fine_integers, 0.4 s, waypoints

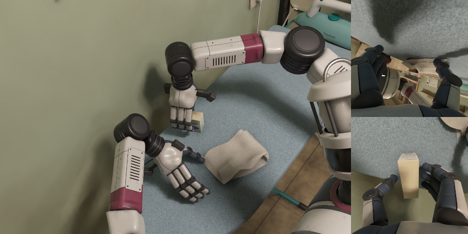R 721 -88 924, 0 0 -100, -38 92 0, 54, tips 0 -37 145, 23 35 147, 0 35 146, -23 35 147. L 568 48 910, -64 -30 -70, 59 -78 -21, 109, tips 0 64 145, 23 -63 147, 0 -63 147, -23 -63 147. Camera 191 434 1796, 49 -43 -76, -75 -65 -11
72106,-8843,92402,6106,-30760,39,5391,0,-3678,14513,2303,3531,14676,0,3482,14647,-2303,3493,14651,56810,4844,90989,26603,10229,-11850,10950,0,6450,14481,2303,-6259,14655,0,-6270,14665,-2303,-6250,14681

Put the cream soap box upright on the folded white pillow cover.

72129,-8831,92405,6107,-30760,39,3990,0,-2947,14516,2303,2789,14680,0,2740,14650,-2303,2750,14654,56783,4881,90850,26652,10311,-11918,10950,0,6408,14495,2303,-6294,14648,0,-6305,14658,-2303,-6285,14674
